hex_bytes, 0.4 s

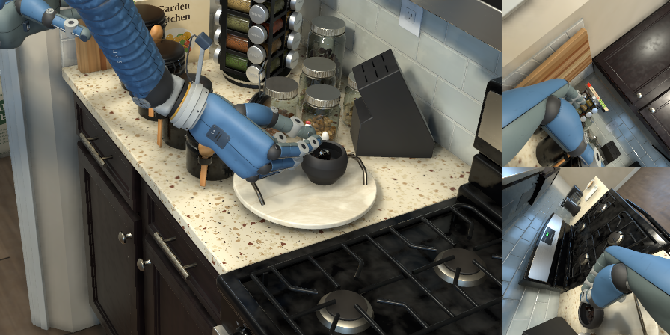R 146 815 1355, 80 28 54, 41 40 -82, 0, tips 27 65 198, 31 87 200, 11 72 101, -19 69 90. L -289 716 1665, 97 2 -22, -22 9 -97, 154, tips 26 17 196, 37 -167 199, 7 -168 200, -22 -169 194. Camera 1891, 3 55 84, 100 -5 0

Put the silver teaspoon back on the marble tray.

86483C7487518CEB4AFFF8008008008008008008008008008008008008008007FF800800800000800800800800800800800800800800800800
